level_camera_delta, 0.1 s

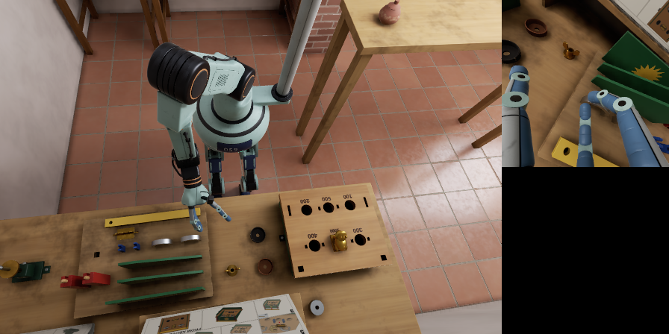R -102 962 231, 19 64 -75, -97 -1 -26, 65, tips 0 -95 141, 11 6 147, -12 7 147. Base. Camera 1870, 6 90 43, 100 -7 0

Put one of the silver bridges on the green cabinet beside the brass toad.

R449514501494507499499t500501501i500500500m500500501 B500500500
